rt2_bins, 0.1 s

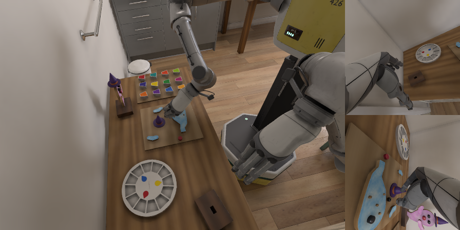R 659 -174 69, 33 -59 -74, 87 49 0, 10, tips 15 32 134, 16 69 136, 7 47 81, -11 43 71. L 631 239 277, 0 0 -100, -100 0 0, 104, tips 9 10 133, 25 -112 135, 6 -113 135, -11 -113 131. Camera 886 307 689, -29 -57 -77, -85 52 -7

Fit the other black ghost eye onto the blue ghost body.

0 128 127 128 129 127 139 229 128 128 128 128 128 128 128 128 128 128 128 128 128 128 128 128 128 128 0 128 128 128 128 128 128 128 128 128 128 128 128
